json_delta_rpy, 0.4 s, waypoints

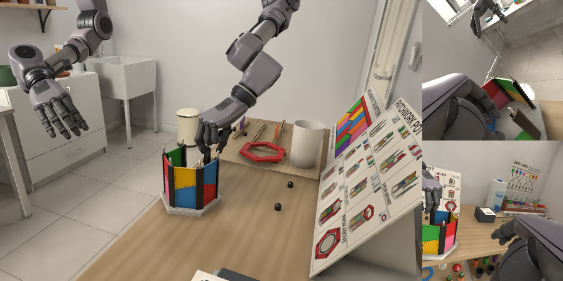R 349 12 183, -16 43 -89, 63 73 24, 96, tips 15 -12 123, 26 105 124, 5 106 125, -16 106 122, -40 102 103. L 239 328 136, 4 -4 -100, -67 74 -6, 17, tips 15 -31 124, 22 -63 125, 5 -63 125, -11 -40 66, -27 -38 59. Base. Camera 826 556 426, -86 -34 -39, -38 93 2

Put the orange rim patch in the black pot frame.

{"right": {"thumb": {"thumb_x": -0.1, "thumb_y": 0.1, "thumb_z": 0.0}, "index": {"index_x": 0.0, "index_y": -0.1, "index_z": 0.0}, "middle": {"middle_x": 0.0, "middle_y": -0.1, "middle_z": 0.0}, "ring": {"ring_x": 0.0, "ring_y": -0.1, "ring_z": 0.0}}, "left": {"position": {"x": -0.2, "y": 0.5, "z": 39.8}, "rotation": {"roll": 0.0, "pitch": 0.0, "yaw": 5.0}, "thumb": {"thumb_x": 0.1, "thumb_y": 0.2, "thumb_z": 0.0}, "index": {"index_x": 0.1, "index_y": 0.2, "index_z": 0.0}, "middle": {"middle_x": 0.0, "middle_y": 0.7, "middle_z": 0.0}, "ring": {"ring_x": -0.1, "ring_y": 0.0, "ring_z": 0.1}, "little": {"little_x": 0.0, "little_y": 0.0, "little_z": -0.2}}, "base": {"forward": -0.1, "left": 0.0, "turn_left": 0.0}}
